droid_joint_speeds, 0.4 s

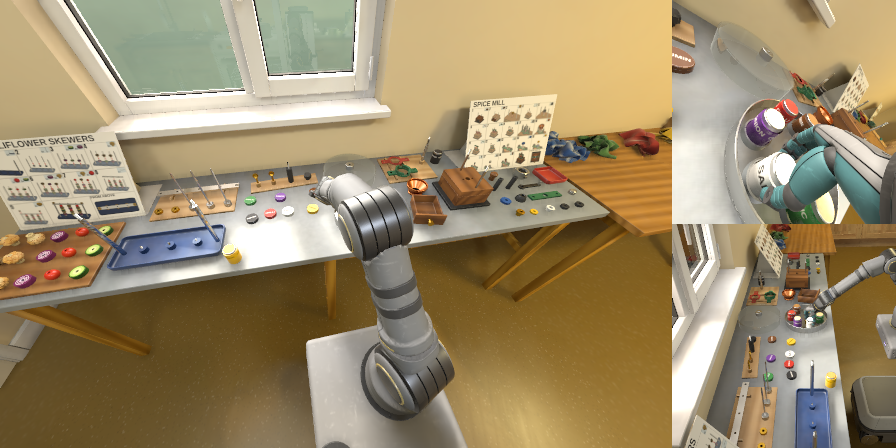R joints -21 29 -14 99 -41 43 93, 547 -11 51, 0 0 -100, 57 -82 0, 38, tips 12 12 104, 18 63 105, 3 63 105. Torso joints 447. Base. Camera 16 143 636, 64 -13 -75, -20 -98 0

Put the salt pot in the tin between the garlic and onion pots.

[0.01, -0.01, 0.00, 0.00, 0.02, 0.01, 0.00, 0.44, 0.000, -0.008, 0.000, 0.001, 0.014, 0.000, 0.000, 0.014, 0.001, 0.000, 0.000, 0.000, 0.000]
